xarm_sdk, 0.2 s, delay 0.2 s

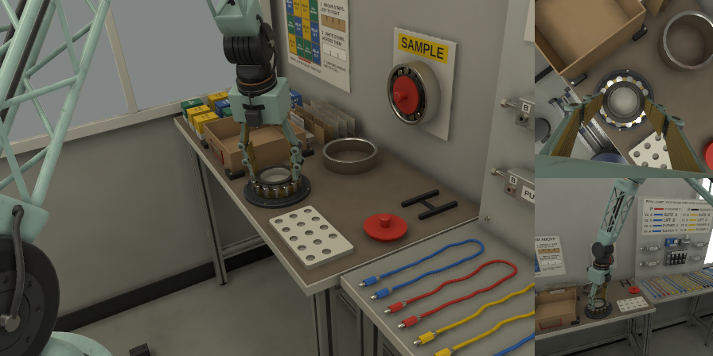R 584 559 66, 12 13 -98, 71 -71 0, 101. Camera 197 -421 646, 30 81 -50, 91 -40 -11
arm.set_servo_cartesian([583.6, 559.2, 65.6, -179.8, -10.0, 45.0])
arm.set_gripper_position(486)

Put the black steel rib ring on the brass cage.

arm.set_servo_cartesian([583.7, 559.2, 65.6, -179.8, -10.0, 45.0])
arm.set_gripper_position(550)
